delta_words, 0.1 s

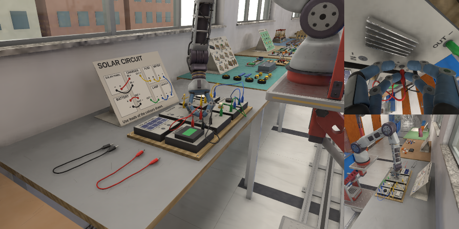R 114 387 957, 2 86 -51, 99 -7 -8, 22, tips 18 -20 130, 18 18 128, -18 14 146, -18 -9 143. Base. Camera 451, 0 37 93, 100 1 0

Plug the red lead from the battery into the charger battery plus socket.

R left 1 down 4 tipaway 0 open 1t500499500i500499500m498491496r500507497
